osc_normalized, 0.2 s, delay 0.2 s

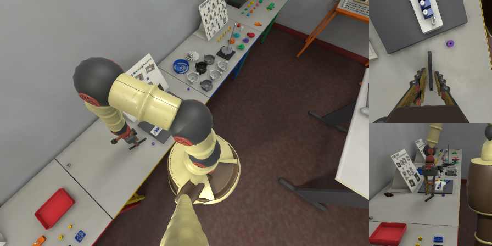R 438 150 45, 0 0 -100, -97 24 0, 23. Camera 15 148 973, 26 -32 -91, -77 -64 0

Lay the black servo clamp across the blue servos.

[0.004, 0.002, -0.022, 0.000, 0.000, 0.000, 0.65]
